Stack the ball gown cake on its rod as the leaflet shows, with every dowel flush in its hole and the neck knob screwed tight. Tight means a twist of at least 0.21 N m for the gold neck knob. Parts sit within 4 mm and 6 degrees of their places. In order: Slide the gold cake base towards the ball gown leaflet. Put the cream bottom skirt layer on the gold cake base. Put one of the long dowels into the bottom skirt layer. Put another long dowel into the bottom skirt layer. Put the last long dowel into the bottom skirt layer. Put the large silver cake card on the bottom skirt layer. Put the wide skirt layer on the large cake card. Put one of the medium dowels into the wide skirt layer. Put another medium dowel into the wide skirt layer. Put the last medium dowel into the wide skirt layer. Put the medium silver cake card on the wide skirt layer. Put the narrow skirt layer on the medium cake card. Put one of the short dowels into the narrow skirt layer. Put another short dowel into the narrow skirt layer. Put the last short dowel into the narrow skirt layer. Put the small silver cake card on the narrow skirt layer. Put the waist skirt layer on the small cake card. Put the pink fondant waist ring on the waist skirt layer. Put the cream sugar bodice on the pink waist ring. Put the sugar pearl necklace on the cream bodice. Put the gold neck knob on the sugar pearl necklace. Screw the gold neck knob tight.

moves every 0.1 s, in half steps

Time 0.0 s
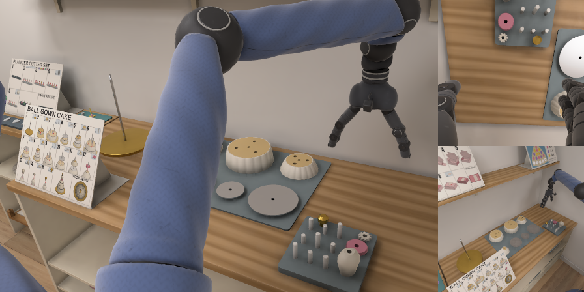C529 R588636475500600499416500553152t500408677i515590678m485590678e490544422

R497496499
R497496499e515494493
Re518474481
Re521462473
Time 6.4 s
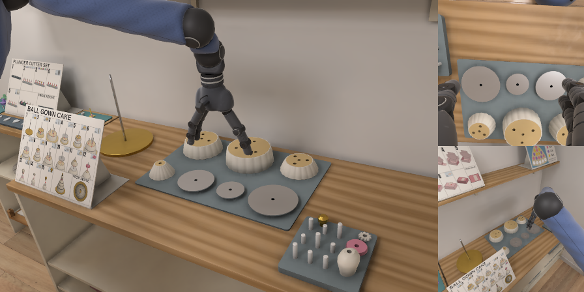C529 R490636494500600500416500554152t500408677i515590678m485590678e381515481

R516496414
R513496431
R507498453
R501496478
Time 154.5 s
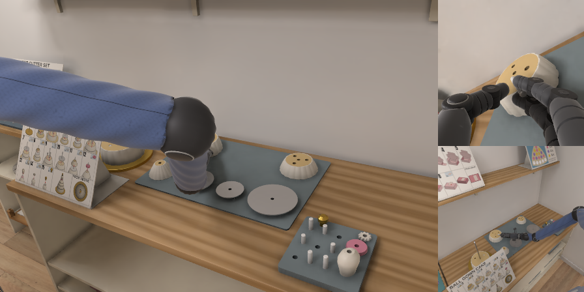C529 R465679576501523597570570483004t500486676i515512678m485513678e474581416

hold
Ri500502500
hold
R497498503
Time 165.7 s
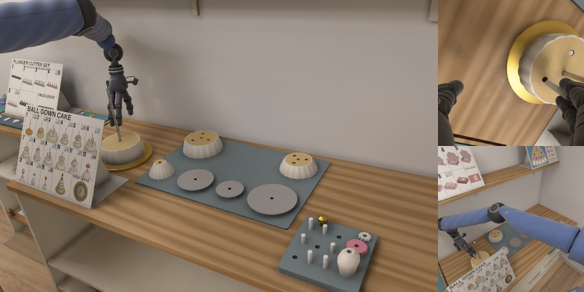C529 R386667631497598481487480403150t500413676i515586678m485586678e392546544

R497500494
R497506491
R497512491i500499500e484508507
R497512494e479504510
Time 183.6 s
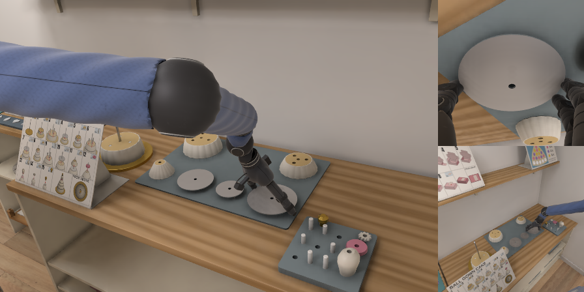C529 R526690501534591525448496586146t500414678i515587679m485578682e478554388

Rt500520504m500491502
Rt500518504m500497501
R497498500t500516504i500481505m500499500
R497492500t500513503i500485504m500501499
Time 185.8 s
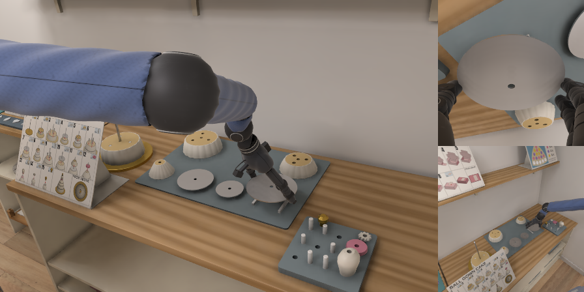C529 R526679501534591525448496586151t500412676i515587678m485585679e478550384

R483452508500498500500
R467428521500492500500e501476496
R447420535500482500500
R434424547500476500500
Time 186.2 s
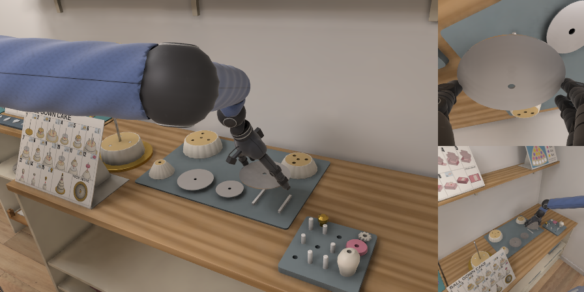C529 R520666506532590528443495582151t500412676i515587678m485585679e478546382

R424432551500474500500i500496501
R423436555500474500500
R420442555500476500500m500501500
R418446557500476500500t500502501e507490530
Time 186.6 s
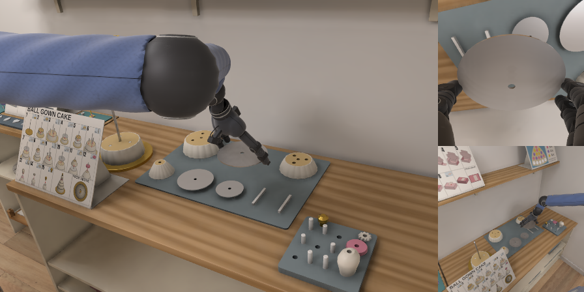C529 R504653517527590533429496570152t500412676i515587678m485585679e478544384

R417448558500476500500i500497502e508488534
R417448558500478500500e509486536
R414450558500478500500t500504501i500495501m500498500
R416452557499478501500t500507502i500492502m500496501
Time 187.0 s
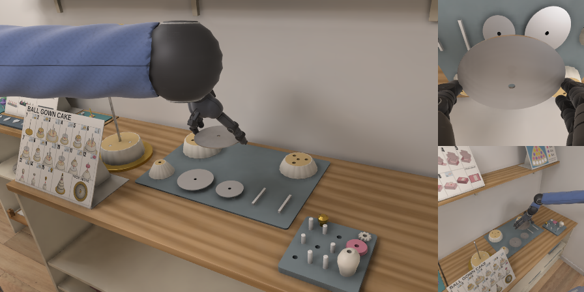C529 R486643529522590538418496557152t500412677i515587678m485585679e480541392

R416454557500478503500t500509503i500491503m500495502
R414454558501478501500t500507502i500492503m500497501
R416454559500478500500t500505501i500493502m500499500e508490554
R414454558500478500500t500504501m500501499e505484559
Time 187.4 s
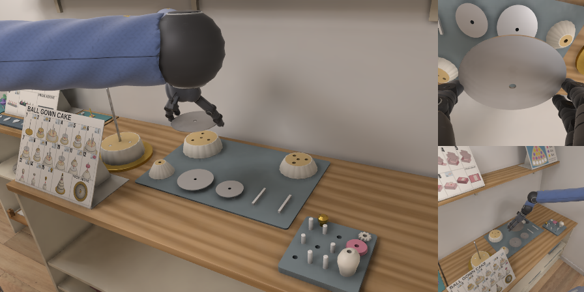C529 R468634542515590541410496542148t500414677i515588678m485581680e482539404

R414456558500478500500t500503501m500502499e503486561
R413456559500478500500t500502501i500494502m500503499e502490565
R413458559499478501500i500495502e502492568
R414458558499478501500t500502500i500496501m500503499
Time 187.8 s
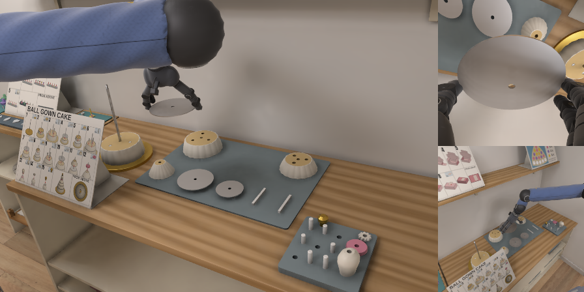C529 R450625555508590543404496527151t500412677i515588678m485583679e482536419

R416456559501480501500i500497501e496484568
R413460559501478501500t500502501e495484572
R413460559500478500500e490488571
R413460559500478500500t500502501m500501500
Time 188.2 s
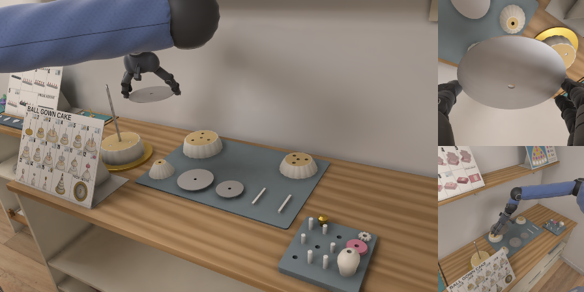C529 R434618566501590544401495513152t500412676i515588678m485585679e480532436

R413466559500478500500i500498501
R411470561501476501500e482486576
R410472562501476501500i500496501m500499500
R410478562501478501500t500504501i500494502m500498501
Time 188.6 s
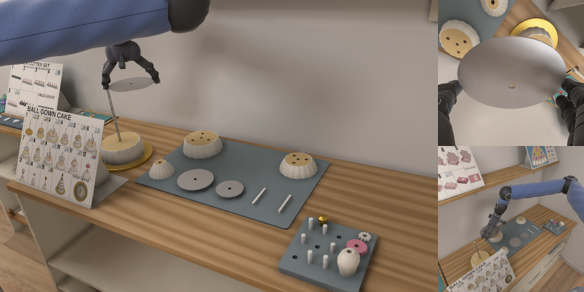C529 R413611581493590543400495494152t500412676i515588678m485586679e476529454

R410484562500478500500
R410494562500482500500e470498582
R414502558t500503501i500495502
R429508547503498500500
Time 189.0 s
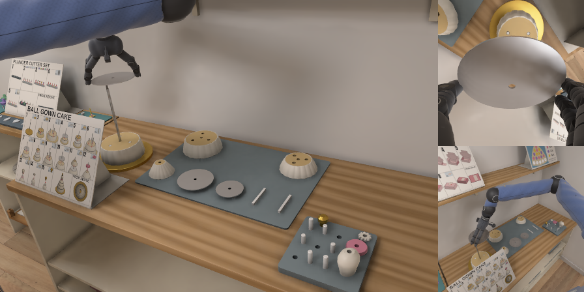C529 R395610595487590542402495482151t500413676i515588678m485584679e469528473

R449512533
R470506518
hold
R496498499500500500500i500494502
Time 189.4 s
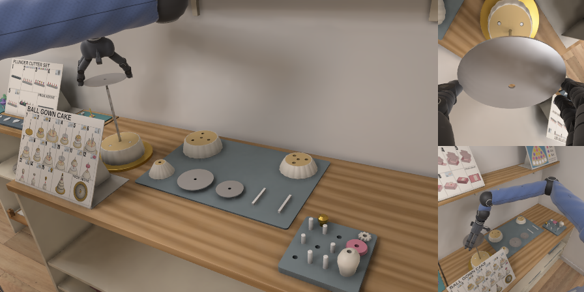C529 R387612600487590542402495482151t500413676i515588678m485584679e465530480

hold
Rt500504501
hold
hold
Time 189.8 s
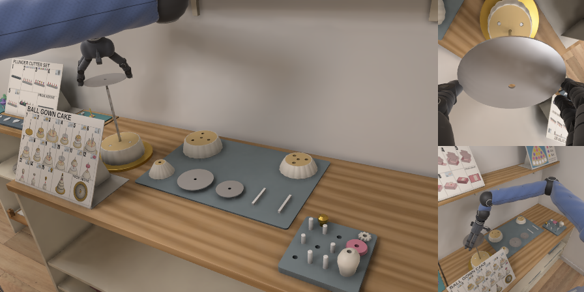C529 R387612600487590542402495482151t500413676i515588678m485584679e465530480

R497498500
Rt500503501i500495501
Rt500502501
Ri500496501m500501499
Rt500502501
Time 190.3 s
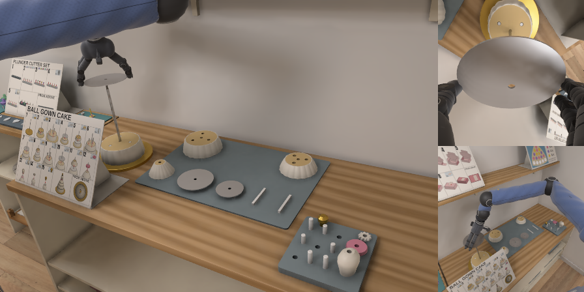C529 R388612600487590542402495482151t500412676i515587678m485584679e465530480

R496500499i500497501m500502499
R496510499506500500500t500502501i500498501
R494520497510500502500
R494516497508500500500
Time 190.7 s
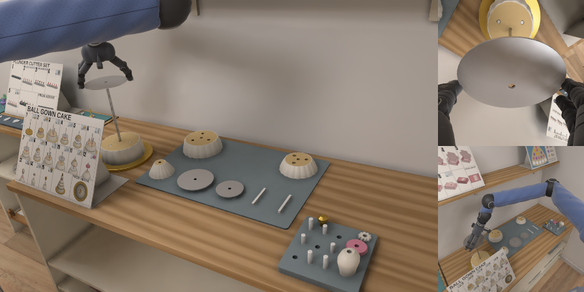C529 R387615600487588545402495482152t500412677i515588678m485586678e466533478

R496506499i500496501
R494504500t500503501i500495502m500499501
R494506500t500504501
R497508500
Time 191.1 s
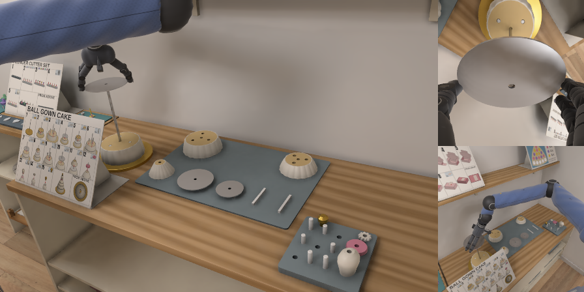C529 R387617600487587547402495482152t500412677i515588678m485585679e467535477

R499506499t500506502i500493502m500497501
R497504497t500506502i500492503m500497501
hold
hold
Rm500499500
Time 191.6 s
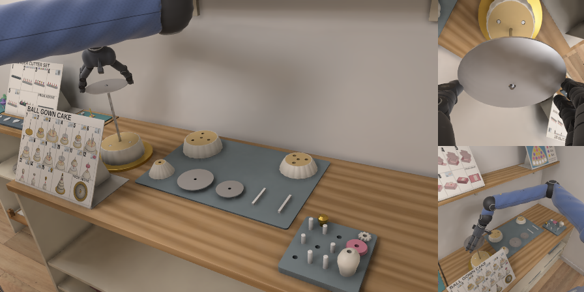C529 R387618599487587547402495482149t500413677i515588678m485582680e467535477

Rt500506502i500491503m500498500
R497506500
R497516500e504510496
R497520500t500505501i500493502m500501500e504512496
R496518499t500504501m500502500e504514496
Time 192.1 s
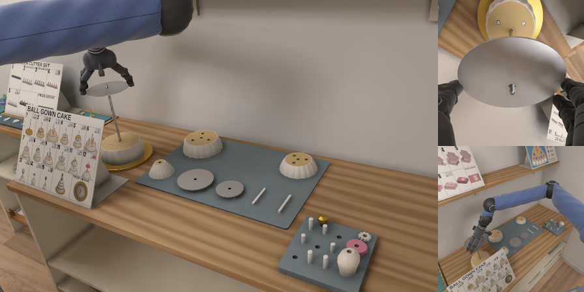C529 R387621600487587547402495482148t500413677i515588678m485581680e467537477

R496512499t500503501i500494502e501512496
Ri500495501m500502499
Rt500502501m500502499
hold
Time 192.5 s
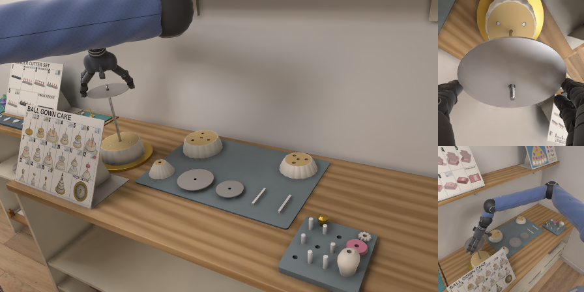C529 R387623600487587547402495482150t500413677i515588678m485583680e467538477

R497500500
R497518500i500497501m500501499
R496542499
R496564499t500502500
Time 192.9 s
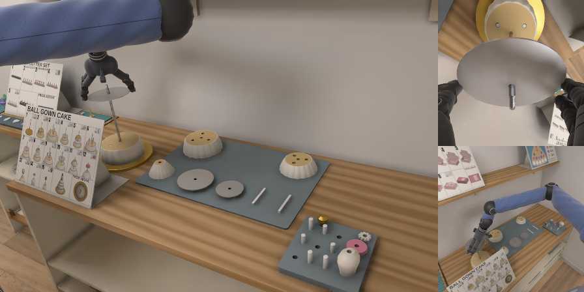C529 R387626600487587547402495482151t500412677i515587678m485584679e466541477

R497576500501500501500m500501500
R497582500i500497501m500501500e497550494
R496584499i500498501m500501500
R496582499
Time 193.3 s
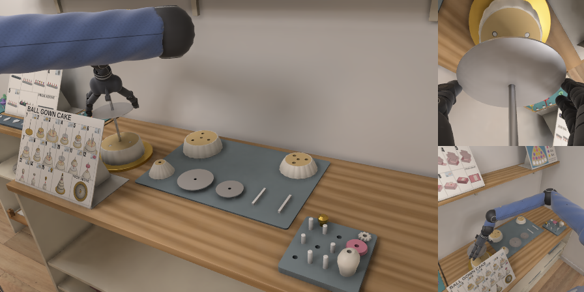C529 R387645600486587547402495481152t500412676i515588678m485586678e466551477

R497584497
R497584497t500501501
R497582500e490546498
R497570500
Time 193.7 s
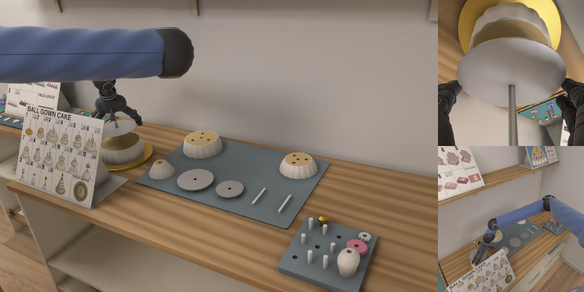C529 R387664600486587547402495481152t500412676i515588678m485586678e464562477

R497558500t500504501i500496501m500499500
R496542499t500506502i500494502m500497501
R497528497
R499510499i500495502
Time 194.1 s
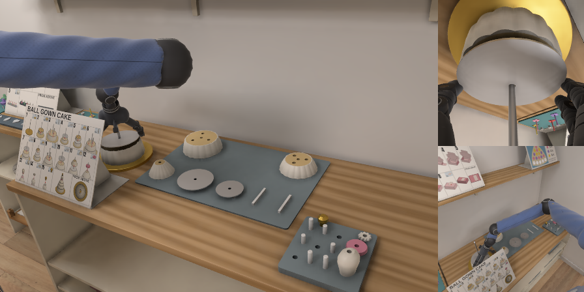C529 R387675600486587547402495481150t500413677i515588678m485584679e462568476

Rt500503501m500500501
Rm500501500
Ri500494502
R497498500i500495502m500499500
Rt500501500i500498500
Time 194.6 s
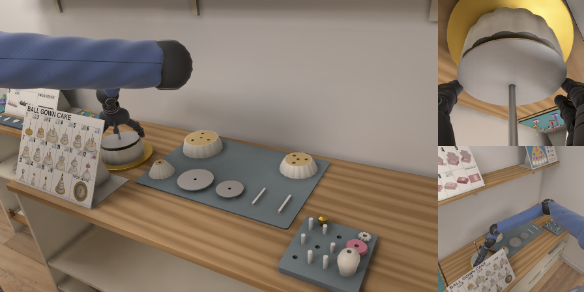C529 R387675600486587547402495481151t500413677i515588678m485584679e462568476

Rt500499500i500501500m500501500
Rt500498500i500503500m500503500
Rt500497501i500504500m500504500
Rt500493498i500506498m500507497
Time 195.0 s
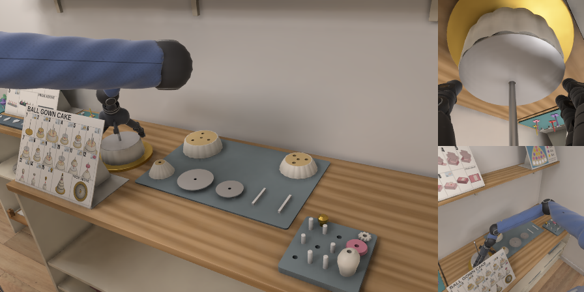C529 R387675600486587547402495481152t500410677i515592677m485587679e462568476

Rt500492496i500505497m500508496
Rm500507497
Rt500497498m500505498
hold
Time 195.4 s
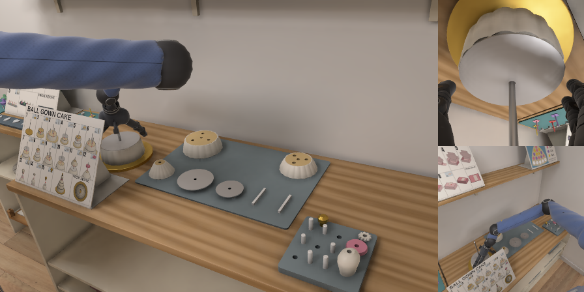C529 R387675600486587547402495481152t500402673i515596675m485595676e462568476

Rm500501499
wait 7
R496496499
R496488499
R497478500
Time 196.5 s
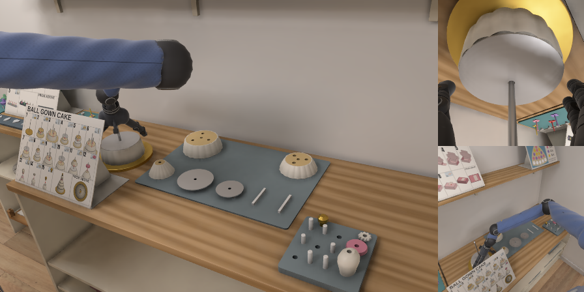C529 R387674600486587547402495481152t500402673i515596675m485596675e462568476

R497472500
R497472500
R499480499
hold
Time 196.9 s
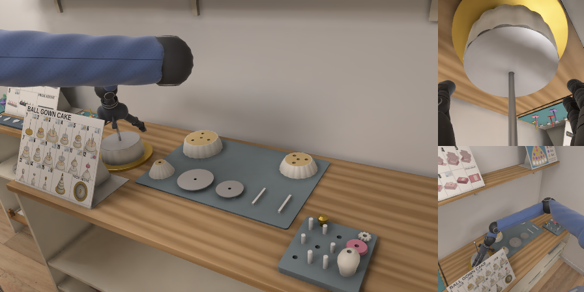C529 R387670600486587547402495481152t500402673i515596675m485596675e463566476

R497498500
hold
R499494499t500505503i500497502m500497502
R509478489499502499500i500496502m500496502
R523462475499506499500i500496502m500496502e517472478
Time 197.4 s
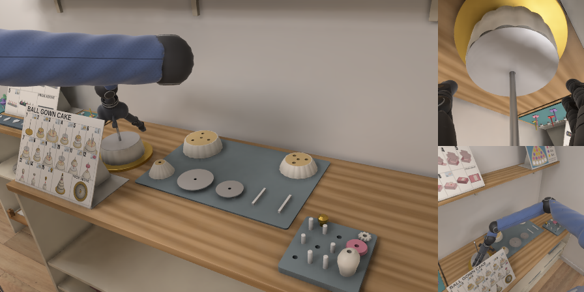C529 R388668599487587547402495482152t500406675i515594676m485594676e464565475

R545462457496512499500t500502501m500498501e528468459
R569472445496518499500t500512504i500491503m500491503e531476442
R584484446496520499500t500502501i500498501m500498501e531484434
R594494453494520497500t500497499i500501500m500501500e526486438
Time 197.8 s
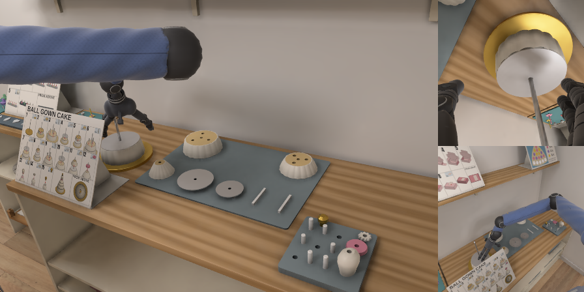C529 R400662590492588546400496492152t500413678i515589678m485588678e470559464

R599500470494520497500e518486455
R602502488494520497500
R602504505494520497500
R604504519494520497500
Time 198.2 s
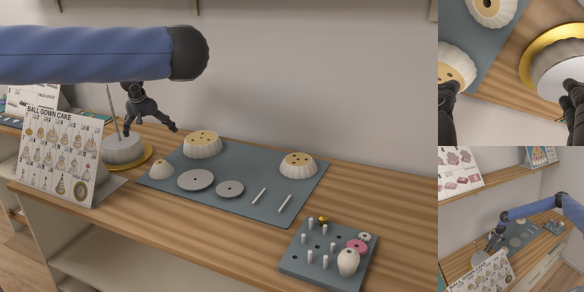C529 R425663585501590543400497509152t500408676i515591677m485591678e473556456

R603506526496518499500
R603506529496518499500e495494515
R600510528494520497500
R599514530496520496500
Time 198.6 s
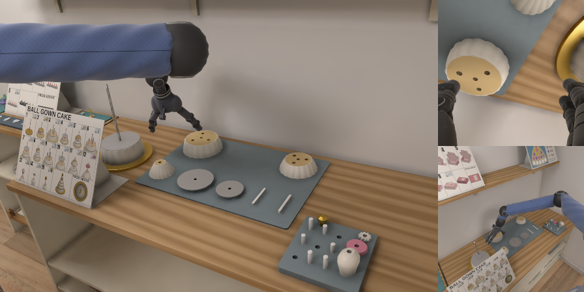C529 R448665591507592539403498523152t500408676i515591677m485591678e473555458

R594526528496520499500
R586532525496518499500
R556536518
R528536509500504497500
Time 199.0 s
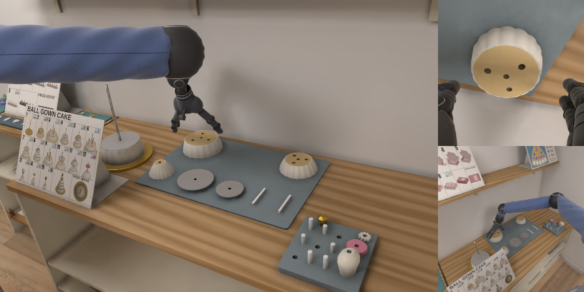C529 R466673596511593535406499533152t500408676i515591677m485591678e470558464

R508522503
hold
hold
hold
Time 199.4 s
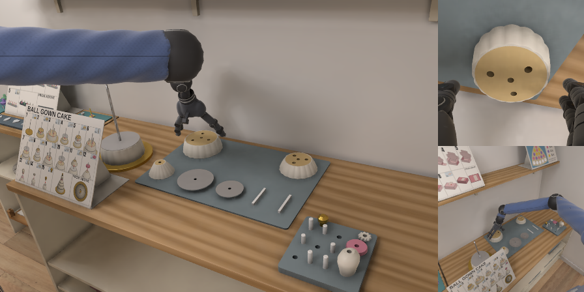C529 R468676597512593535406499534152t500408676i515591677m485591678e470560464

R497518500e496506507
R497538500
R497546500
R499542499
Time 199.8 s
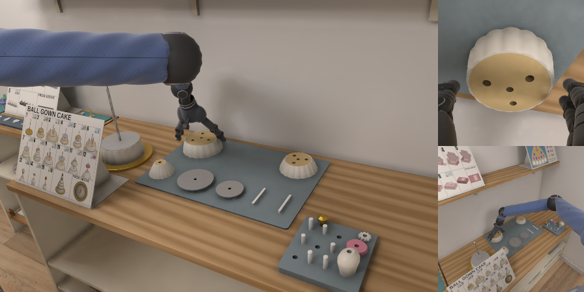C529 R467682597512593535406500534152t500408676i515591677m485591678e468563466

R499532499501500499500
R496522499
R496508499
R497500500
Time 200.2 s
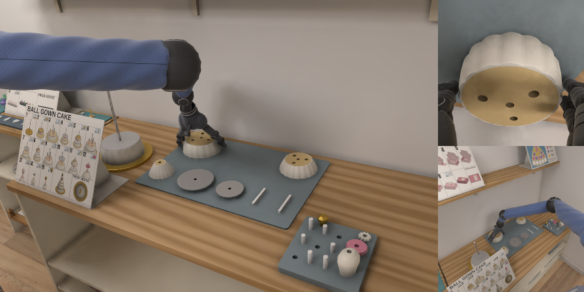C529 R468689597513593535406500534152t500408676i515591677m485591678e468566466

hold
hold
Rt500505501i500494501m500495501
Rt500506501i500493501m500494501
Rt500505500m500495500
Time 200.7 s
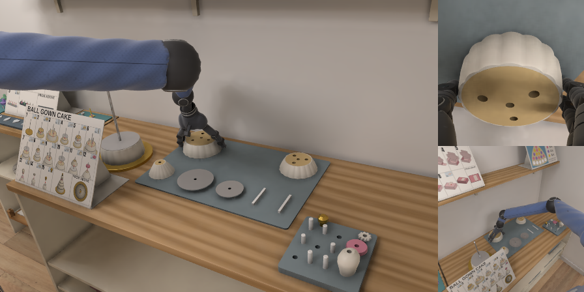C529 R468689597513593535406500534152t500412677i515586678m485587679e467566466

Rt500503500i500496500m500496500
Rt500503500i500496500m500496500
Rt500501500i500501500m500496500
Rt500498500m500496500
Rt500501500i500498500m500501500
Rt500510503i500491502m500494502
Rt500519504i500484503m500487503
Rt500525504i500480504m500482503
